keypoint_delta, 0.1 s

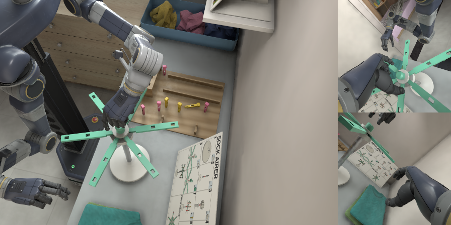R -331 845 187, 56 81 -17, 82 -57 0, 70, tips 15 4 125, 24 89 126, 6 89 125, -10 40 66, -21 39 60. L -137 727 406, -1 100 0, 74 1 67, 55, tips 15 0 125, 15 -96 125, 6 -44 74, -10 -40 66, -21 -39 59. Base. Camera 1893, 3 86 51, 100 -3 0

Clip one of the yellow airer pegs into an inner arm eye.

R500500500497502501504497501t500500500i500500500m500500500r500500500l500500500 L514501522481500499510500509t500489500i500512500m500500500r500500500l500500500 B500500500
